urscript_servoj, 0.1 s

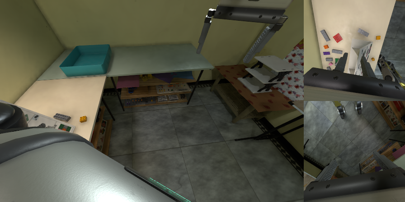R joints 104 12 -71 77 -81 114 -110, 443 -24 1219, 0 0 -100, 0 100 0, 110. L joints 61 127 -70 72 -72 92 -27, 75 710 1122, 1 0 -100, 41 -91 0, 40. Torso joints 477. Base. Head 25 50. Camera 109 33 1346, 58 27 -77, 42 -91 0
servoj([1.8137, 0.2028, -1.2390, 1.3475, -1.4069, 1.9872, -1.9221]) # right
rq_move(0) # right
servoj([1.0611, 2.2119, -1.2166, 1.2505, -1.2642, 1.6001, -0.4784]) # left
rq_move(162) # left
set_torso([0.477])
set_base([0.000, 0.000, 0.0000])
set_head([0.4377, 0.8734])

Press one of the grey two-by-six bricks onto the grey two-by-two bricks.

servoj([1.8147, 0.2064, -1.2372, 1.3537, -1.4042, 1.9892, -1.9187]) # right
servoj([1.0624, 2.2152, -1.2174, 1.2543, -1.2636, 1.5992, -0.4780]) # left
set_base([0.057, -0.002, -0.0621])
